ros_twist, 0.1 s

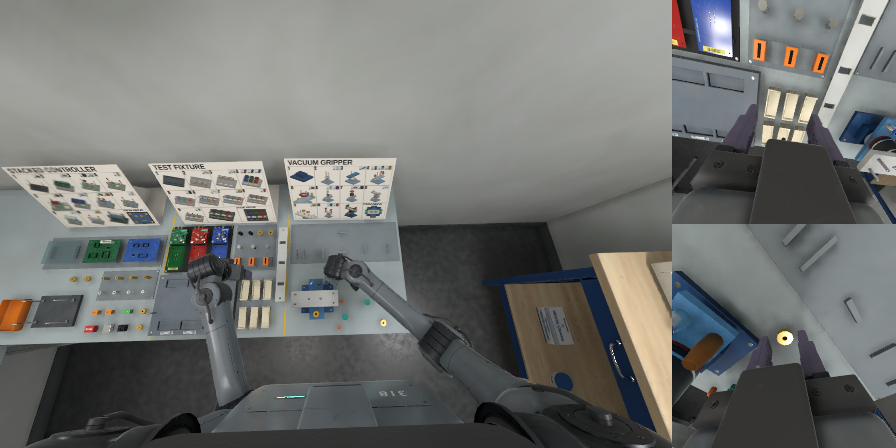R 305 -5 35, 0 0 -100, 87 -49 0, 39. L 298 349 155, 0 0 -100, 0 -100 0, 71. Base. Camera 212 -2 980, 31 -1 -95, -3 -100 0

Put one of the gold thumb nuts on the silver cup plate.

right_twist: {linear: {x: 0.003, y: -0.010, z: -0.051}, angular: {x: 0.00, y: 0.00, z: 0.00}}
right_gripper: {position: 0.039}
left_twist: {linear: {x: 0.000, y: 0.000, z: 0.000}, angular: {x: 0.00, y: 0.00, z: 0.00}}
left_gripper: {position: 0.071}
cmd_vel: {linear: {x: 0.000, y: 0.000}, angular: {z: 0.00}}
